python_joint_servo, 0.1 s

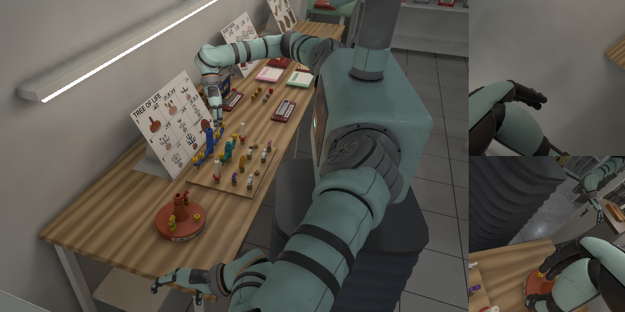R joints 27 76 -32 102 144 -98 -49, 347 -333 292, -5 -3 -100, -21 98 -2, 30, tips 12 18 105, 18 61 106, 3 61 106. L joints 49 74 -106 135 -3 -88 145, 348 262 206, 42 0 -91, -91 0 -42, 81, tips 13 10 103, 18 -89 104, 3 -90 105. Torso joints 445. Base. Camera 178 705 925, 9 -80 -60, -99 -11 0
right.servo_j([0.480, 1.335, -0.561, 1.773, 2.521, -1.708, -0.856])
right.gripper.move(0.030)
right.move_thumb(0.012, 0.018, 0.105)
right.move_index(0.018, 0.061, 0.106)
right.move_middle(0.003, 0.061, 0.106)
left.servo_j([0.860, 1.290, -1.844, 2.350, -0.049, -1.544, 2.530])
left.gripper.move(0.081)
left.move_thumb(0.013, 0.010, 0.103)
left.move_index(0.018, -0.089, 0.104)
left.move_middle(0.003, -0.090, 0.105)
torso.move(0.445)
base.move(0.000, 0.000, 0.000)

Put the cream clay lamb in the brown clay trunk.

right.servo_j([0.452, 1.329, -0.571, 1.702, 2.579, -1.838, -1.024])
right.gripper.move(0.031)
right.move_thumb(0.013, 0.017, 0.105)
